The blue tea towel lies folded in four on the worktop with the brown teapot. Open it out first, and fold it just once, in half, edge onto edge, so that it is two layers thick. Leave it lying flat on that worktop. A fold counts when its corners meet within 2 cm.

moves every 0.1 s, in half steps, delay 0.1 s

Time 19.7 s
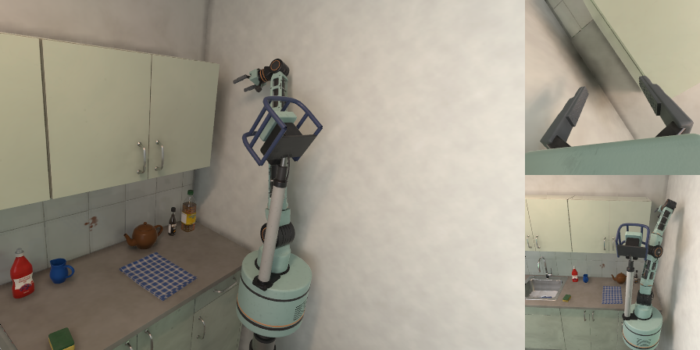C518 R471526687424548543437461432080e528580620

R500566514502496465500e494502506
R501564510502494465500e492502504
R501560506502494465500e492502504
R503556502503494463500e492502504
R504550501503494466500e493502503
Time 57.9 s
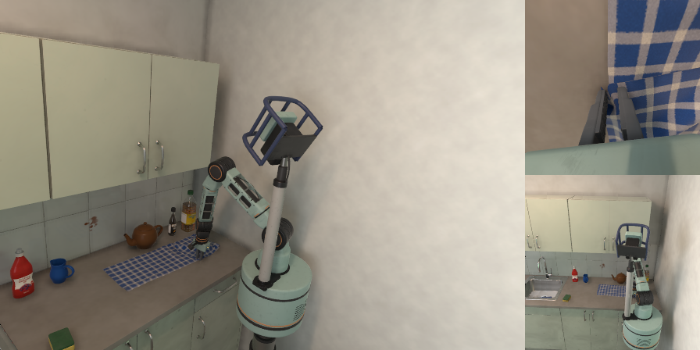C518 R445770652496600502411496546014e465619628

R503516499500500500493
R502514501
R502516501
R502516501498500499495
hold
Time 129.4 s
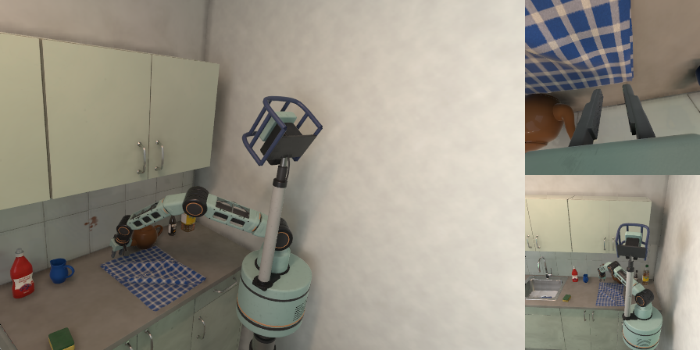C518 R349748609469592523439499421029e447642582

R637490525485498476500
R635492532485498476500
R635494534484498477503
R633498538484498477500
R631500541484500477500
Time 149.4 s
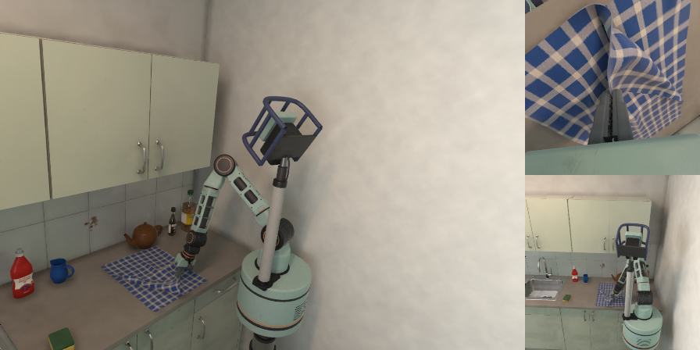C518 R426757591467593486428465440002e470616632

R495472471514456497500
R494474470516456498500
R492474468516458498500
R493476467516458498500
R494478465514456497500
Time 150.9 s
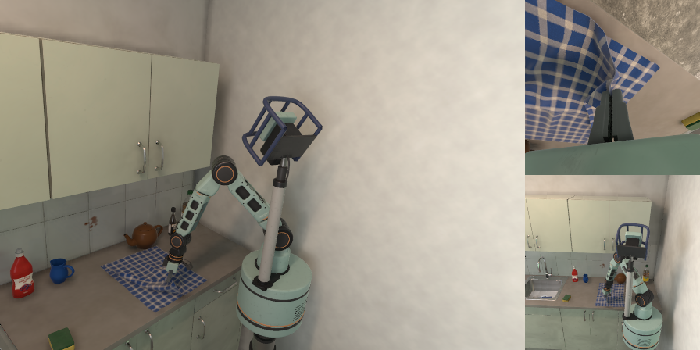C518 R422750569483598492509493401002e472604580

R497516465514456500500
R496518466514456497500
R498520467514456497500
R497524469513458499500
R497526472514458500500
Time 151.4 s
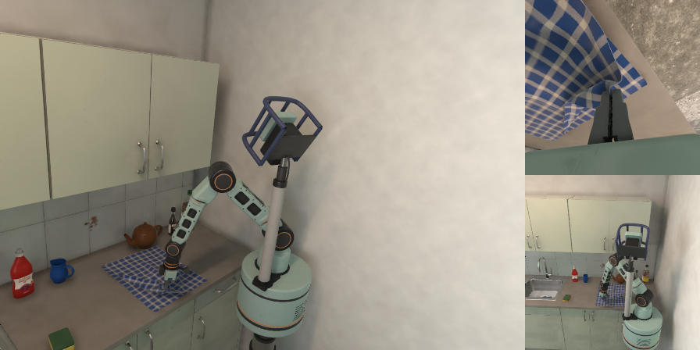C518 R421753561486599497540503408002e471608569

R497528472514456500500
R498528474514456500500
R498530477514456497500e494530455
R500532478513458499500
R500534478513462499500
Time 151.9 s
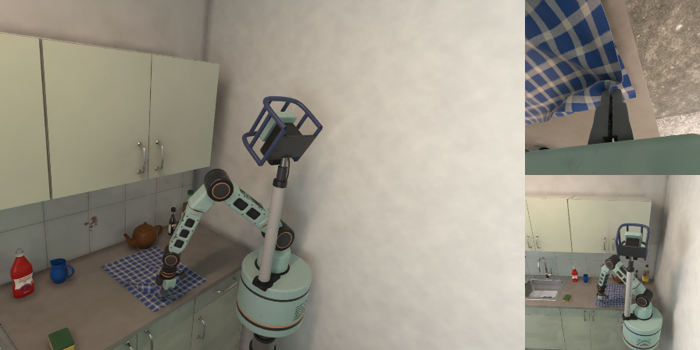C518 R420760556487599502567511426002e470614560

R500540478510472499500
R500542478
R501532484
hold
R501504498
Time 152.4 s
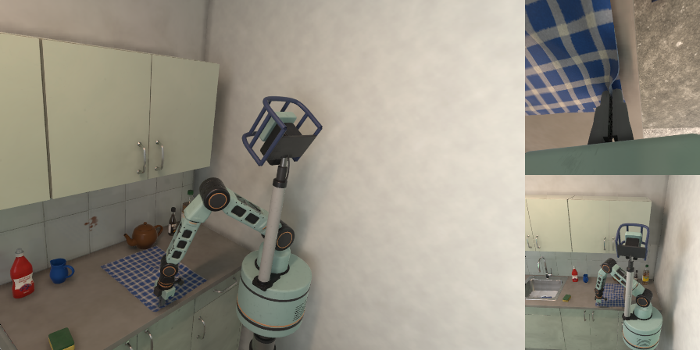C518 R420768552487599506577514438002e467621552

hold
hold
hold
R499500494
R496500488
R494502484
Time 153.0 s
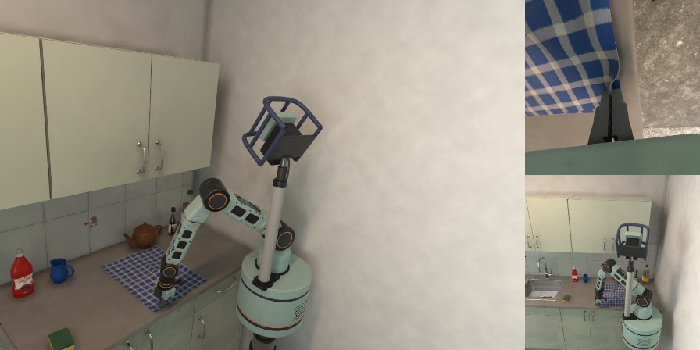C518 R420768551487599505577514438002e467622552

R494502484
hold
hold
hold
hold
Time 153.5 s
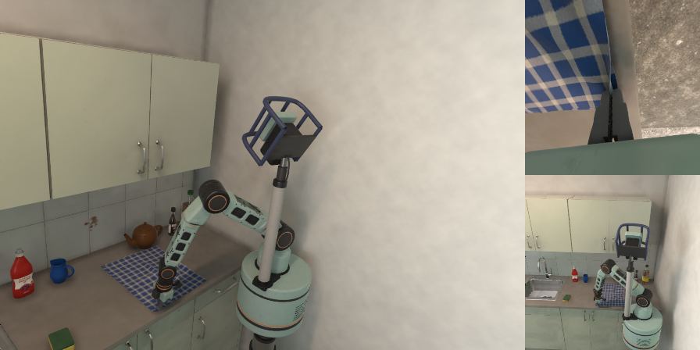C518 R419768549487599505577514438002e467623550

R501496498500500500522
R501492498
R501488498
R504486498
R513482487
R524474475
R524456475
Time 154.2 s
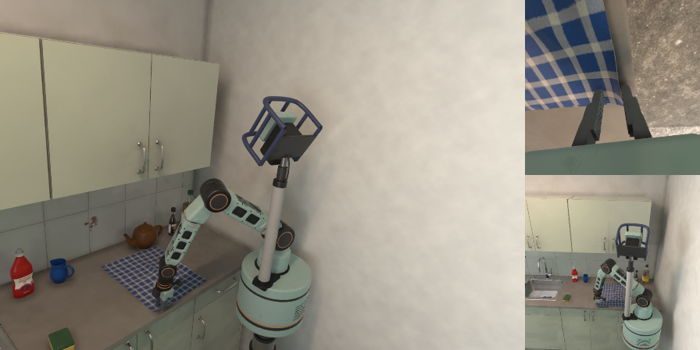C518 R420766548487599505577514438024e469621550

R517440482
R509432494
R502432497
R501452498
R500474500
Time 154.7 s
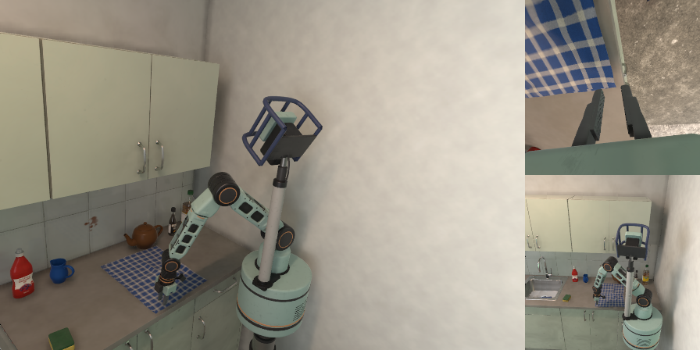C518 R423753544487599505577514438024e478611550

hold
hold
hold
R512496525498514499500
R525492550497530498500
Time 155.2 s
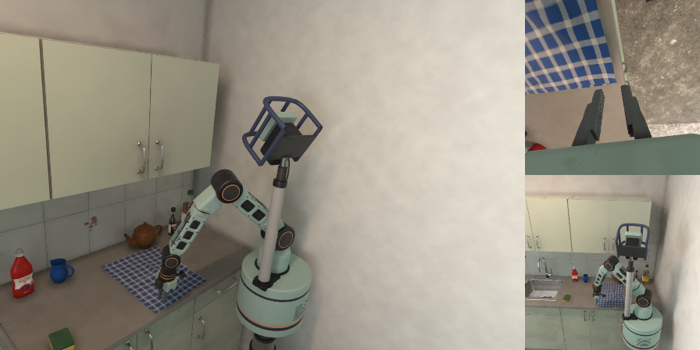C518 R423751545487599506577514438024e479611550

R535492571495540497500
R539494576495544497504
R539498576495544497500
R537500575495546497508
R537500578495544497500
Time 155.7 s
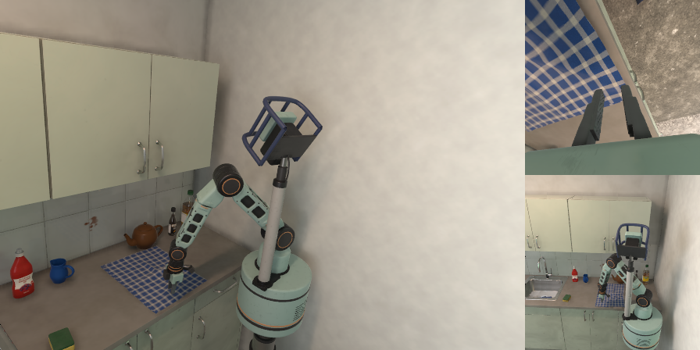C518 R430750559490599505556510418024e479607557

R539500576495544497511
R539502576497544498500
R539502576498544496503
R537504578496544495500
R536504576495544497500e490492551
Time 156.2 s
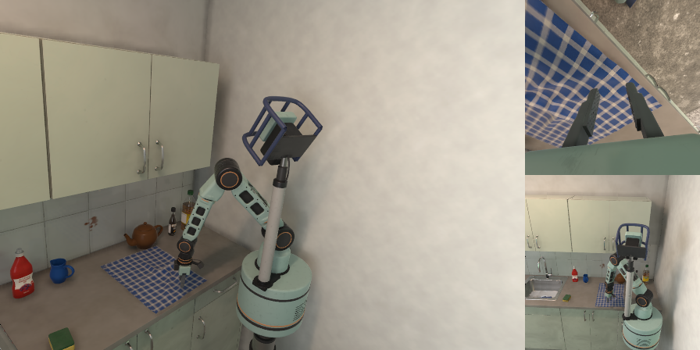C518 R438751575494600505527506404038e477603567

R537506578495546497500
R539508576495546497500
R537510575496544495500
R537514575496544495503
R535522571497544498503
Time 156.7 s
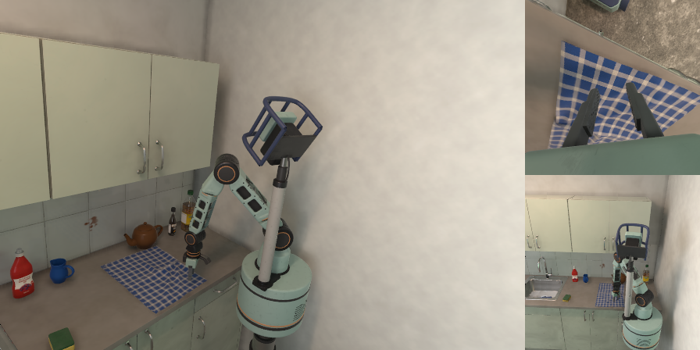C518 R446753591498600502494502400038e475602579

R535528564497542498503
R523522544497530498503
hold
R504502505
hold
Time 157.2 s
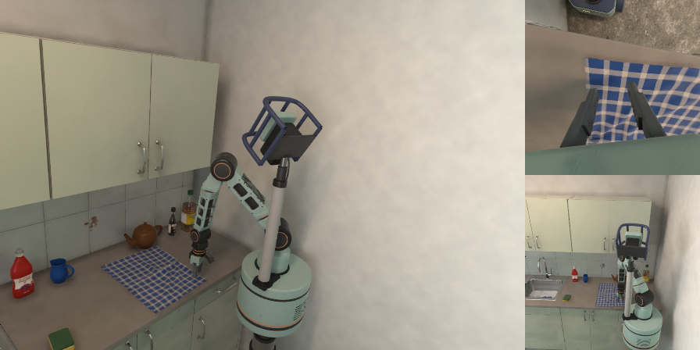C518 R451757601500600500472500404041e471604592

hold
hold
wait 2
R502524508
R505546515
R505556515
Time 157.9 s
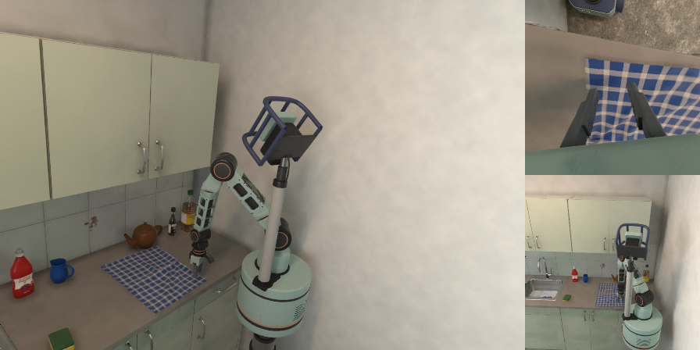C518 R451757601500600500472500404041e470605593

R502546508
R502532501
R504524498
R519516496500506500500
R534508492500512500500
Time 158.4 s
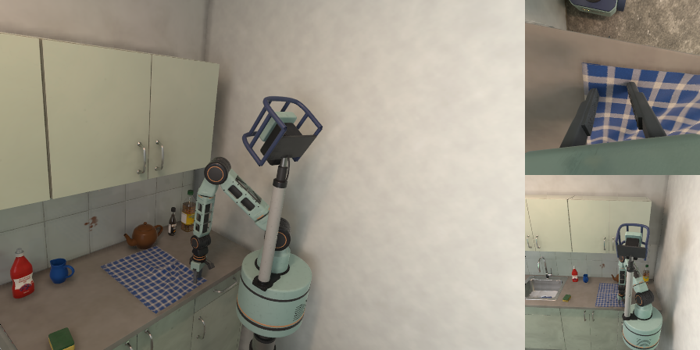C518 R452767603500600500472500404041e463613600

R534502492
R522500495
R507488497500502500497
R504474498
R503452499
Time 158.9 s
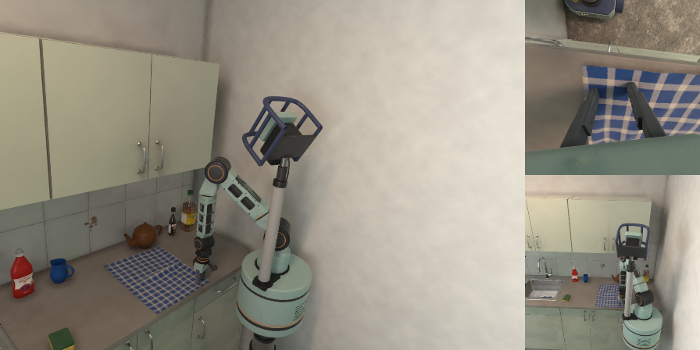C518 R456767602500600500467500406041e464613603

R503442499
R501452498
hold
hold
hold
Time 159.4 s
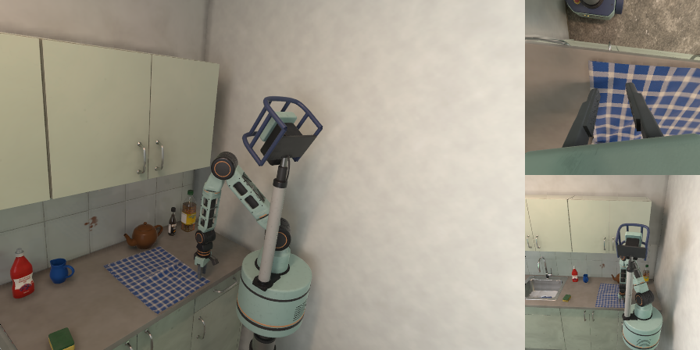C518 R456758602500600500466500406037e471604597

R500498500500500500503
hold
hold
hold
R488490511502484501500
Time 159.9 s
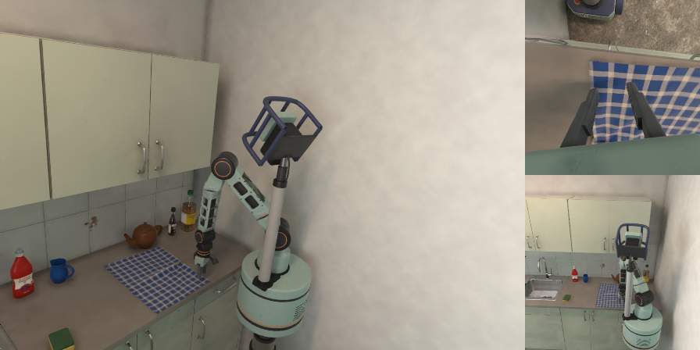C518 R456758602500600500466500406040e471604597

R475482524502470501500
R462478532500458500500
R457482536500454500500
R456486538501452498500
R455490540500454500500
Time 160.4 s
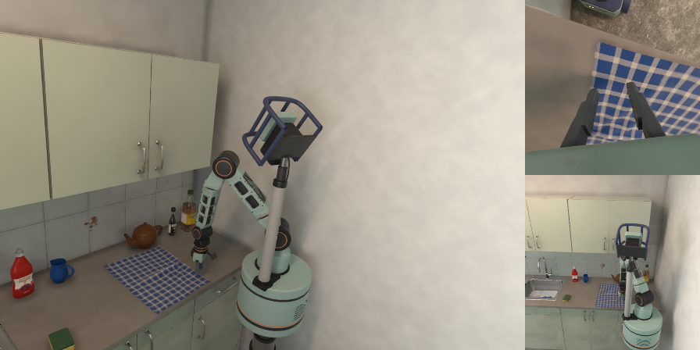C518 R451755606500600500486500401040e472603597

R455492540500454500500
R454492541500454500503
R454494541500454500500
R455494540500454500500
R455496540500454500500
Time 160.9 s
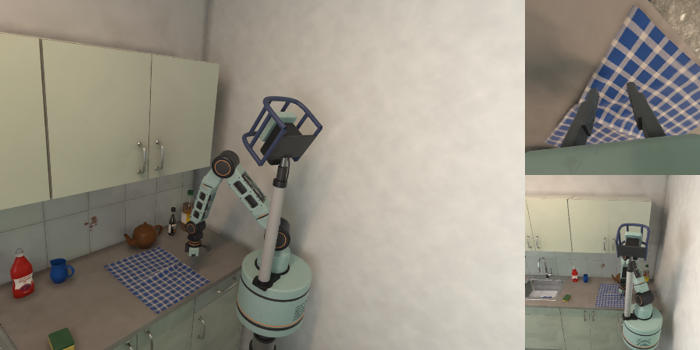C518 R441753615500600500521500402043e472604602

R455496540500452500500e491514525
R453498538502452501500
R453498538502454501500
R454500541500454500500
R454502541500454500500
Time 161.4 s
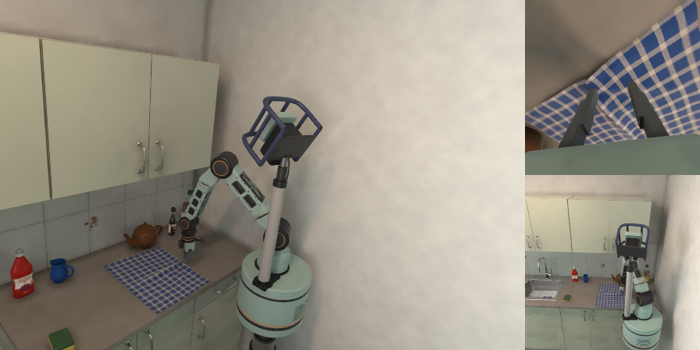C518 R431753623500600501553501415043e470607608

R455508540500454500500
R460512536500456500500
R473512523500470500500
R487506513499484502500
hold
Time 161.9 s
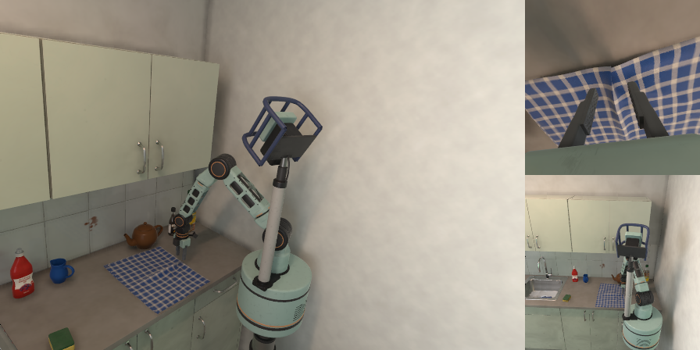C518 R423754631500600500577500436043e467612616

hold
hold
R498528506500496500500
R497554512500494500500
R497566512500494500500
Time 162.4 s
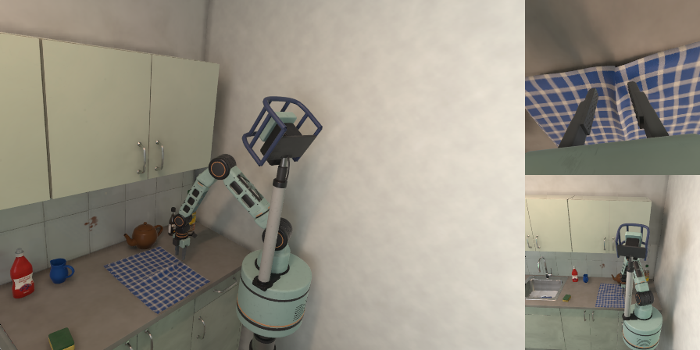C518 R422755632499600500578500438043e467613617

R497556508
R501540503
R502528501500498500508
R499518502
R499506502500500500515
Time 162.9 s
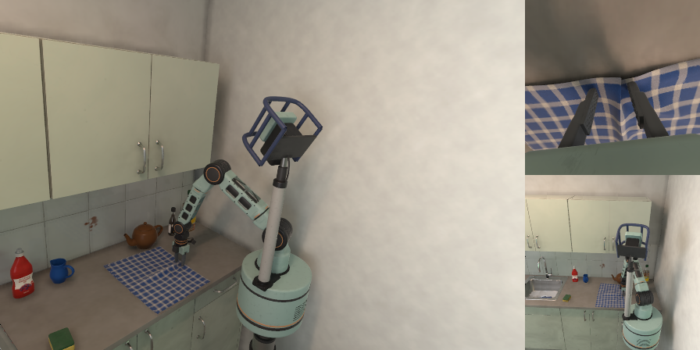C518 R422767633500600500580500440043e461621621

R499500502
R499500502500500500518
R499504502
R500506500500500500510
R499504502
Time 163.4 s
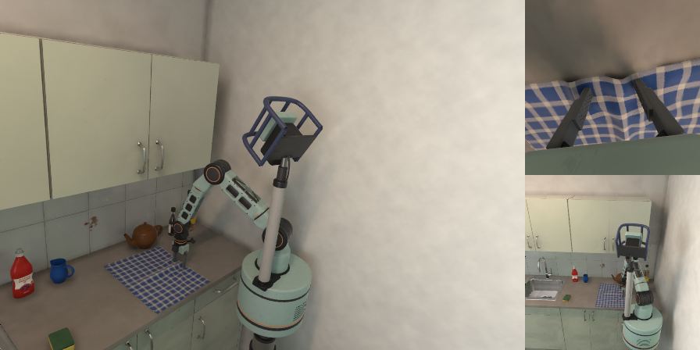C518 R421766634500600500580500441063e461621621

R500506500
hold
R500504500
hold
R500500500
R500486500
R500466500
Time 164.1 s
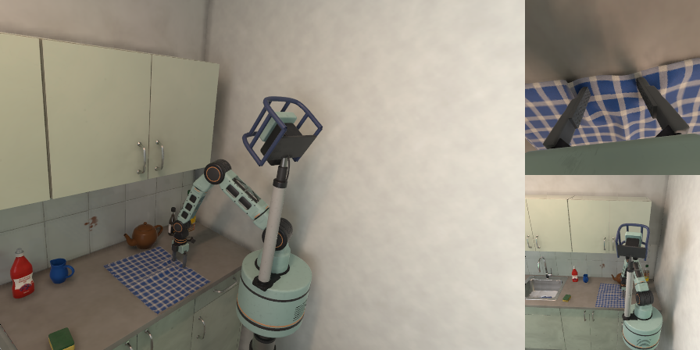C518 R421765634500600500580500440072e462621621

R501438498
R501422498
R501436498
hold
hold
